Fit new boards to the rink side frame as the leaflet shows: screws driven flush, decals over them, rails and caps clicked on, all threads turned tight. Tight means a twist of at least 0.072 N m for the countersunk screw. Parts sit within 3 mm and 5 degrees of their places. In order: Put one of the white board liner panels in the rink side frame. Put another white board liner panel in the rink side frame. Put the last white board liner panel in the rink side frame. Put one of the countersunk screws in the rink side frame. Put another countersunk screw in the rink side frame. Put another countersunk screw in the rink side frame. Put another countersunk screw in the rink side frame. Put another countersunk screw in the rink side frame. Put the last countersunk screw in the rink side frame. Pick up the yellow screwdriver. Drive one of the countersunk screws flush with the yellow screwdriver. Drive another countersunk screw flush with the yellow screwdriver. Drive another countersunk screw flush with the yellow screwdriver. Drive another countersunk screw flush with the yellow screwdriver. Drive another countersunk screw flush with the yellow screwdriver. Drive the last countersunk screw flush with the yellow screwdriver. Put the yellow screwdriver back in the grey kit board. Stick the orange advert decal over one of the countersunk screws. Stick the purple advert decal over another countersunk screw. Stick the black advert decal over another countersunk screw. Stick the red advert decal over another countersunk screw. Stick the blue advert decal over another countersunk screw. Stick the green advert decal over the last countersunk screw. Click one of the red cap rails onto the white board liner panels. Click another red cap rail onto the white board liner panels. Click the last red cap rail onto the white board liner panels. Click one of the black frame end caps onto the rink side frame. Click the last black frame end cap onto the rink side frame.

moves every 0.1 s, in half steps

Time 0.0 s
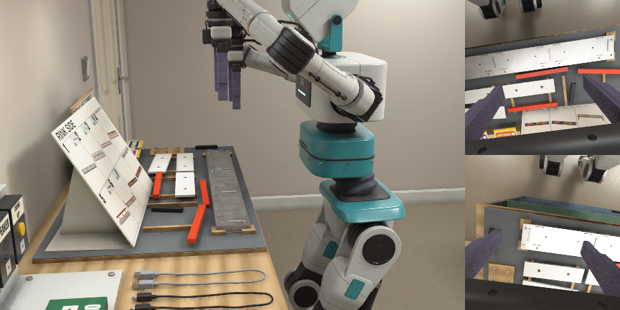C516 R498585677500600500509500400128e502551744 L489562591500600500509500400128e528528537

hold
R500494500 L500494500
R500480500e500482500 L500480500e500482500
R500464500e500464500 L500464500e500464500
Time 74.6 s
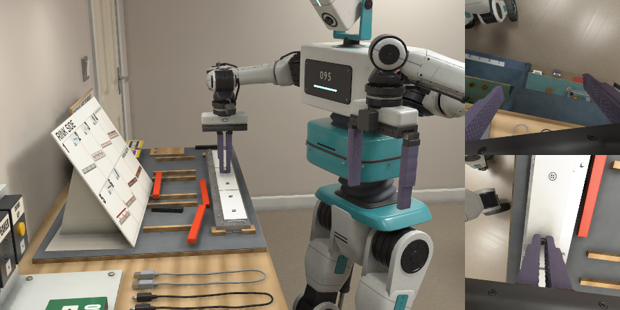C516 R490625622500600500400500491008e486566696 L565592485500600500545500410128e635551478

hold
hold
R500500500500500500508
hold
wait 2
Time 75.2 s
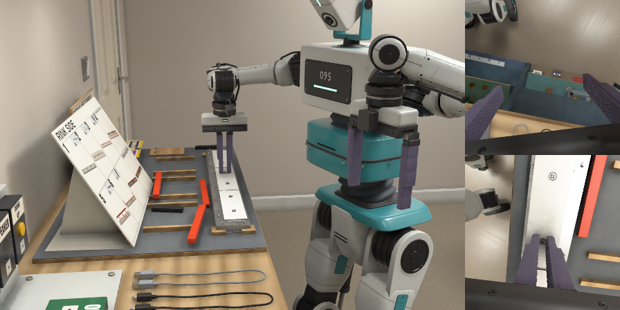C516 R490625622500600500400500491016e486566696 L565592485500600500545500410128e635551478

hold
hold
R493492510
R479474525
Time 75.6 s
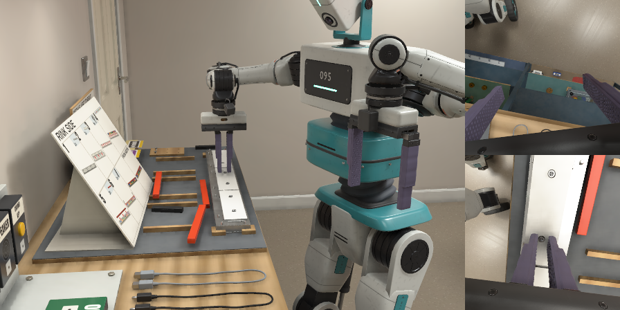C516 R489624623500600500400500491016e486565697 L565592485500600500545500410128e635551478

R460468545498500499503
R442474566
R432480579500500500500
R430484582
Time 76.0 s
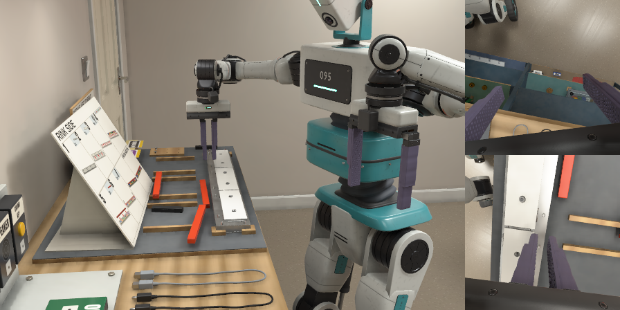C516 R476618638500600499400500491019e494561709 L565592485500600500544500410128e635551478

R428484581
R430484582
R430488582
R429494584
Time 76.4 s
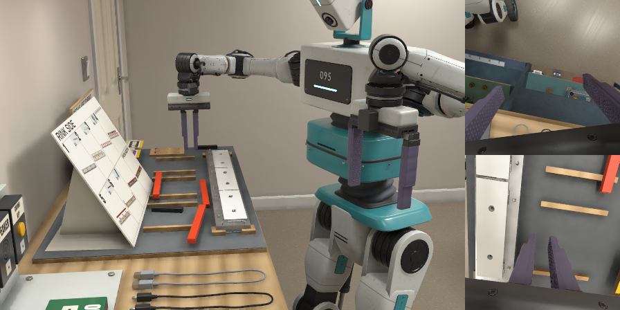C516 R461615656501600499400501491019e502557717 L565592485500600500545500410128e635551478

R427500583
R428506581
R428512581
R429514584
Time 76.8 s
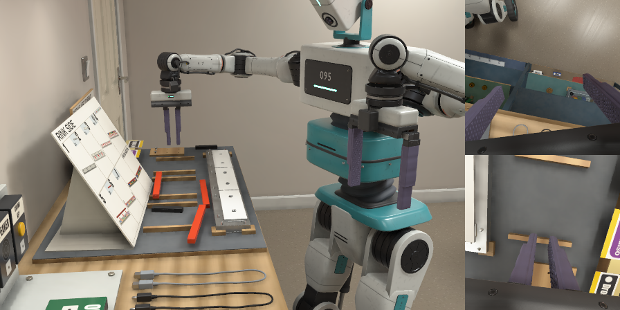C516 R445617674501600499400501491019e504557719 L565592485500600500545500410128e635551478

R428514581
R429514580
R436514570e481498486
R450512555e483496485
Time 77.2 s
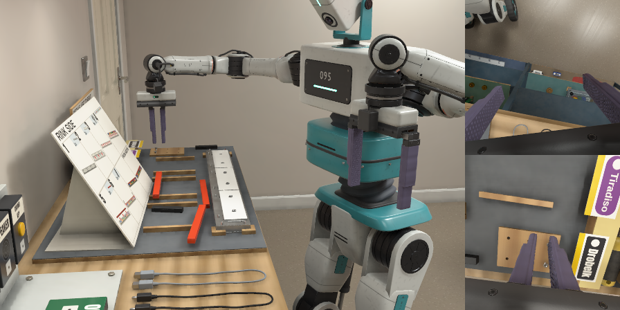C516 R431620690501600499400501491019e501558716 L565592485500600500545500410128e635551478

R469506532e488502489
R488504513
hold
hold
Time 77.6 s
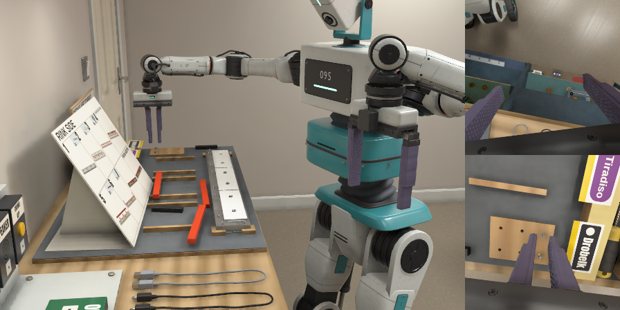C516 R428620693500600500400500491019e500558715 L565592485500600500545500410128e635551478

hold
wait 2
R500500497
hold
hold
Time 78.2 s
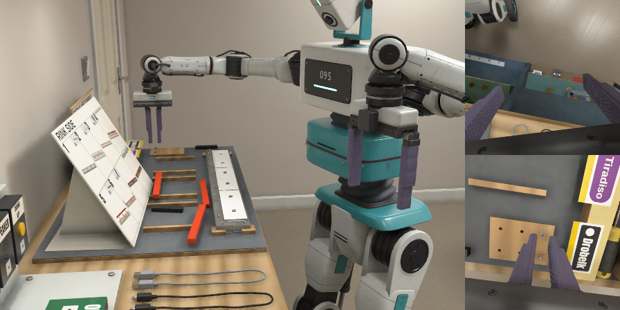C516 R428620693500600500400500491019e500558715 L565592485500600500545500410128e635551478

hold
R497522500
R497544500
R500546500
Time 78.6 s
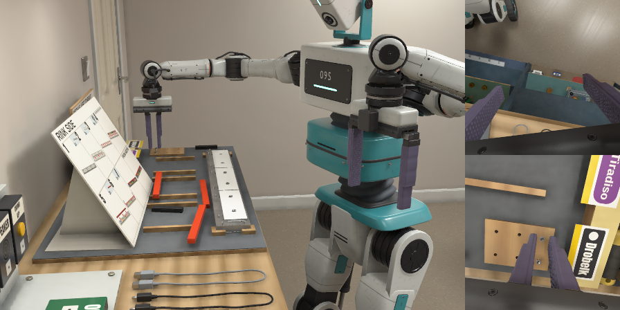C516 R428625693500600500400500491019e500559715 L565592485500600500545500410128e635551478

R500532500
R500514500
hold
R499500502
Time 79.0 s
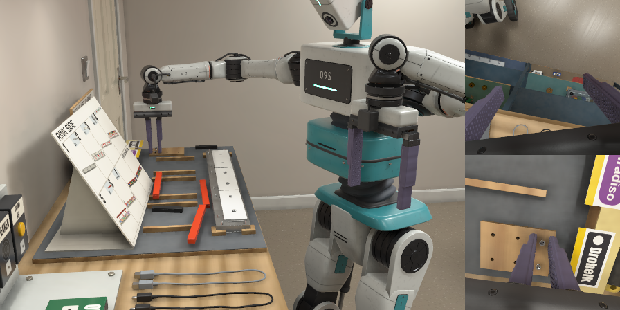C516 R428629693500600500400500491019e500560715 L565592485500600500545500410128e635551478

R499500502500500500495
hold
hold
R500500500500500500495
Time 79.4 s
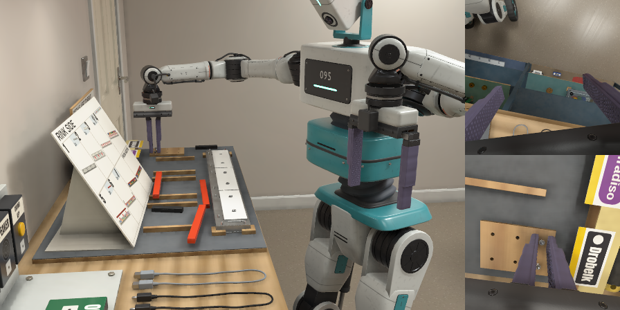C516 R428629693500600500400500491009e500560715 L565592485500600500545500410128e635551478

hold
R500500500500500500497
hold
hold
R500498500
